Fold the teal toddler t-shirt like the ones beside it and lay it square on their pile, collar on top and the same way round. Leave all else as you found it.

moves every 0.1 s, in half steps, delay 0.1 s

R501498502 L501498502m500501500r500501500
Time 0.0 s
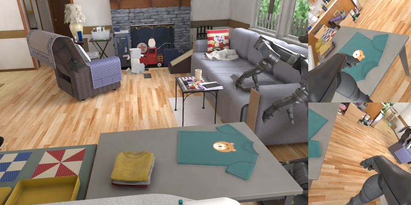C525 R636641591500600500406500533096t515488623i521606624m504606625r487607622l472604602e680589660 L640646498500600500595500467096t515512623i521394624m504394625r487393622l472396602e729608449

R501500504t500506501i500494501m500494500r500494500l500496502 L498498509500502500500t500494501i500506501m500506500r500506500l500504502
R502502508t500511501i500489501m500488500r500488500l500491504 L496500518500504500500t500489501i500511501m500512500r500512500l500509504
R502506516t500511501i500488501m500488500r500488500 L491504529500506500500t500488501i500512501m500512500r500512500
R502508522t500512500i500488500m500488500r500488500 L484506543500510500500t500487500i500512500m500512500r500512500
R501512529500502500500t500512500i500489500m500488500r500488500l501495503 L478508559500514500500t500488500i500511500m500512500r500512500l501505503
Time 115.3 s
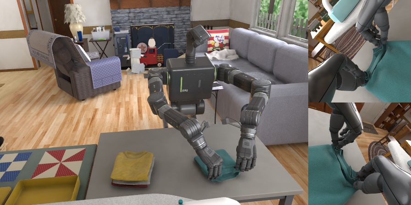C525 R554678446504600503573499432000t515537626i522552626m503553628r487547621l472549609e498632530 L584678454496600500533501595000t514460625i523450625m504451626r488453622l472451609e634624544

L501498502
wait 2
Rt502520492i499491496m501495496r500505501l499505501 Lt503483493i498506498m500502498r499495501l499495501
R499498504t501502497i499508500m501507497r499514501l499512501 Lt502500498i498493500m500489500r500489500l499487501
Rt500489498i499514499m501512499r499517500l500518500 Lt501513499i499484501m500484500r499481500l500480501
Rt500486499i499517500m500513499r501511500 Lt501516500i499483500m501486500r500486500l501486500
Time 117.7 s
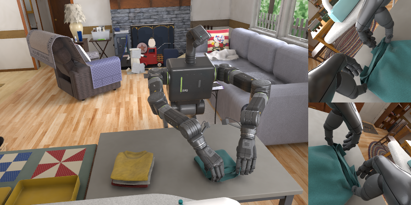C525 R554678446504600502573499432028t515526625i521569626m504568625r487569622l473571609e497632529 L584678454496600500532501595028t515475624i521432625m504432625r488431622l473429609e635625544

R497498495489502497500 L507498494490498501500
R497496490486502493500 L508496490485498498500
R498496484481502490500e475510500 L509494487479498497500e511496503
R499494482479502489500 L510494483475498498500
R498492478474504488500 L513492480473496499500
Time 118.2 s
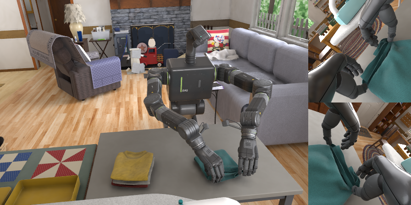C525 R554678442509599489571486431028t515526625i521568626m504568625r487569622l473571609e490635530 L586678450497599486531514594028t515475624i521432625m504432625r488431622l473429609e638624546

R498488478474504488500 L513488480473496499500
R496474486481500490500 L508474490479500499500
R496458499490498492500 L504460501488502501500
R494446508495498495500 L502446508492502502500
R492446510498498499500 L501446512496504501500
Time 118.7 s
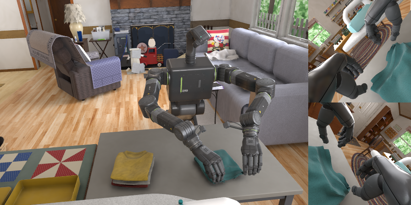C525 R553671437517595473569469434028t515526625i521568626m504568625r487569622l473571609e484636530 L588671446497595468530531590028t515475624i521432625m504432625r488431622l473429609e643623548

R489456515500496500500 L501456518500504500500e513474509
R488468524504496501500 L499468527504504501500
R484474535507498502500 L497474538509502502500
R482476544509498504500 L496476547511502501500
R479478553511496503500e459482509 L494478555511504501500
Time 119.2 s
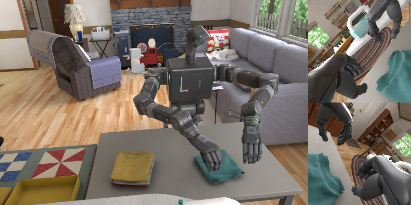C525 R550662443517596476571471435028t515526625i521568626m504568625r487569622l473571609e476632532 L588662453496596471532529590028t515475624i521432625m504432625r488431622l473429609e648617551

R478480559512496505500 L491480560513504501500
R479482561512496505500 L490482565513504501500
R481486563511496503500 L488486565513502501500e521482517
R483488562509498502500 L488488563511502501500e519482516
R483492560507498502500 L487492561e519488516
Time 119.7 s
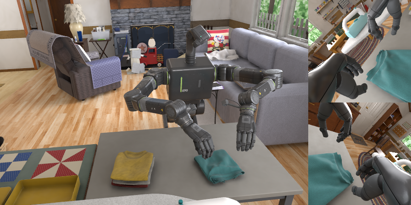C525 R545658460514598486574480435028t515526625i521568626m504568625r487569622l473571609e463628535 L586658469494598481534520592028t515475624i521432625m504432625r488431622l473429609e655612556

R486496557 L486496557
R489500554502500501500 L485502554502500499500
R491504554 L485504552
R493508553 L482506550
R495512551e472500518 L482510548
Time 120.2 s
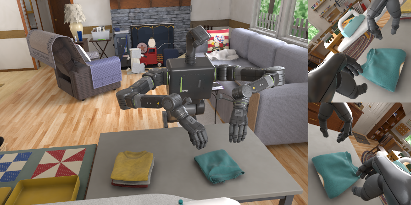C525 R541658474513598488574482435028t515526625i521568626m504568625r487569622l473571609e453629540 L582658484494598483535518592028t515475624i521432625m504432625r488431622l473429609e659612560

R496512547 L481512544
R496510540 L485512537
R498510533 L487510530
R500508525 L490508523
R500506516 L494506516
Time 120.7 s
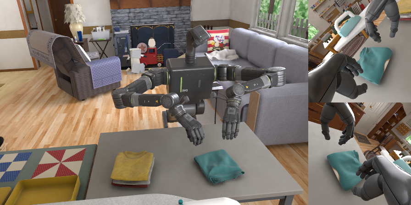C525 R540661485513598488574483435028t515526625i521568626m504568625r487569622l473571609e448630544 L577661494494598483535518592028t515475624i521432625m504432625r488431622l473429609e660613561

L496502509
R499498504
hold
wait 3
R502498501
R502498499
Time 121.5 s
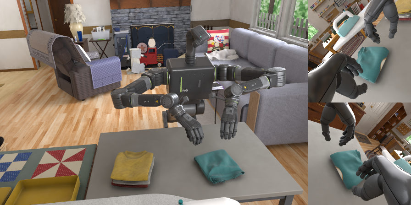C525 R540662486513599489574483435028t515526625i521568626m504568625r487569622l473571609e447630544 L577662495494598484535518592028t515475624i521432625m504432625r488431622l473429609e660613561

hold
hold
hold
R502500508497502497500t500496500i500504500m500504500r500504500l500504500 L495500505496498501500t500506500i500494500m500494500r500494500l500494500
R503504512493504496500t500494500i500506500m500506500r500506500l500506500 L490504509492494500500
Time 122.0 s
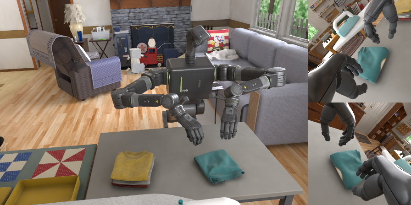C525 R541662486514598488574482435029t515525625i521569626m504569625r487570622l473572609e447630544 L576662495493598482534519592030t515476624i521431625m504430625r488429622l473427609e660614560

R502510516488506493500 L485510512487490499500e491506490
R503516520483508490500m500503500 L481516515481486499500
R503522518479508489500 L481522515477486498500
R504526514477506490500 L485526512475490498500
R506530507477502490500 L491530504474494496500
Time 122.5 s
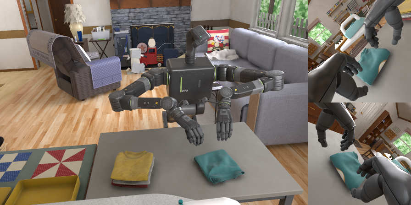C525 R542667490521593471567465435040t515520625i521574626m504574625r487575622l472577609e442638549 L572667498497593465525535590039t515481624i521426625m504426625r488425622l473423609e656619557

R508532500475500492500 L495532497474498494500
R511534493475500492500 L495534489476500494500
R512534489476500494500 L498536484476500494500e485536491
R509528487480500495500 L500528484480500495500
R506518490487500497500 L501518489486500495500
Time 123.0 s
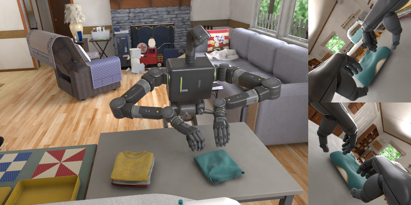C525 R544676486527584452564447444040t515520625i521574626m504574625r487575622l472577609e443651554 L571676494502584445526553581040t515481624i521426625m504426625r488425622l473423609e653629554

R503508495 L501508496
hold
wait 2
R501500502 L501500502
R502504499 L502504499
R501508498498500499500 L501508498
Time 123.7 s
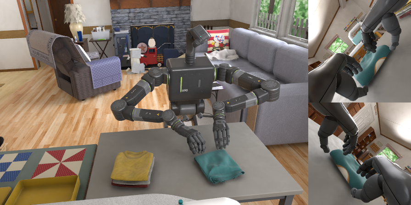C525 R545677485527582450564446445040t515520625i521574626m504574625r487575622l472577609e443653554 L571677493503582443527554580040t515481624i521426625m504426625r488425622l473423609e652631554

R503508495 L501508498
R501508496500500500500 L501506498
R501506498 L503506495
R501506498 L503508495
R501506498 L501508498
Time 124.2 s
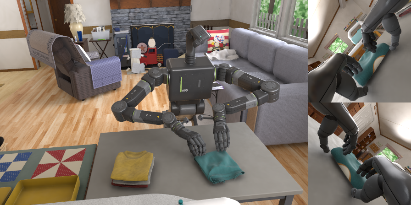C525 R545680484527582449564445446039t515520625i521574626m504574625r487575622l472577609e444655554 L572680491503582443527554580039t515480624i521426625m504426625r488425622l473423609e652632554

R501498502 L501498502
Rt500498500
Lt500502500
hold
Rt500498500
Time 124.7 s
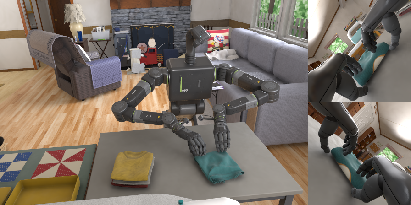C525 R545680484527582449564445446040t515520624i521574626m504574625r487575622l472577609e444655554 L572680491503582443527554580039t515480624i521426625m504426625r488425622l473423609e652632554

hold
Rt500501500i500497500m500498500r500498500l500498500 Lt500500501i500501500m500501500r500502500l500501500
R499498498t500505500i500494500m500495500r500494500l500494500 Lt500496500i500505500m500504500r500506500l500504500
R498498494i500494500m500495500 L501498498
R500498494t500505500i500493500m500495500r500494500l500495500 L503500495t500495500i500505500m500504500r500506500l500504500
R501498496t500504500i500493500m500495500r500494500l500495500 L501500496t500496500i500505500m500504500r500506500l500505500
R501498496t500504500i500493500m500495500r500494500l500495500 L501500498t500497500i500505500m500504500r500506500
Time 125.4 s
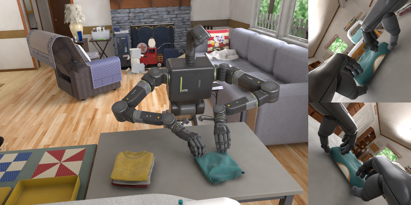C525 R545680482527582450564445446025t515526625i521565626m504567625r487566622l472569609e445655554 L572681490503582443527554580028t515475624i521433625m504431625r488433622l472429609e652633554

R501500498t500505500i500493500m500495500r500494500l500495500 L501500498t500496500i500505500m500504500r500506500l500505500
R501500498t500505500i500493500m500495500r500494500l500495500 L503500497t500496500i500505500m500504500r500506500l500505500
R501500498t500505500i500493500m500495500r500494500l500495500 L503500497t500496500i500505500m500504500r500506500l500505500
R501500498t500505500i500492499m500495500r500494500l500495500 L503500497t500496500i500505500m500504500r500506500l500506500
R501502498t500505500i500492499m500495500r500494499l500495500 L501500498t500496500i500505500m500504500r500506499l500506500
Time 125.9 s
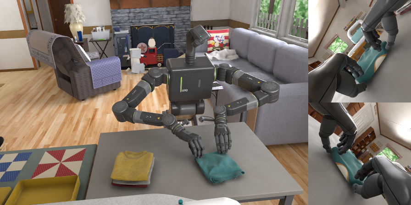C525 R545681481527582450564445446010t516532625i521555626m504559626r487557622l472561609e445655553 L573681489503582443527554580016t515470624i521440626m504437625r488443622l472437609e652633554

R499502496t499506500i500493499m500494500r500494499l500495500 L501500498t500495500i500506500m500504500r500506499l500506500
R499500496t499506499i500493498m500494499r500494500l500495500 L501500498t500495500i500506500m500505500r500505500l500506500
R499500498t499508499m500494499r500495500l501495500 L502502499t500495500i500507499m500505500r500504500l500506500
R500500500t500505499i499497499m500494499r500496500l501495500 Lt500494500i500508499m500505500r500505500l501506500
Rt499504499m500494500l500495500 Lt500493499i500508498m500505500l501506500
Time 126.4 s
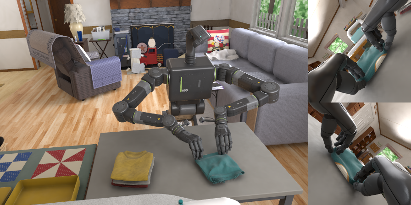C525 R545682480527582450564445446003t516535626i522552626m504553626r487548622l473553609e446655553 L573682488503582443527554580005t516465625i521446626m504444625r488451622l472447610e652633554

R499500502m500494499l500496500 L502500501t499492499m500505500
Rt500514496i499493498m500497498 Lt499496499i500503499m500506500
Rt502524492i499488495m501495496 Lm501507499
Rt503532487i498483493m501492495 L501500502t500492498i499506498m501503498
Lt501482494i499511496m501504497
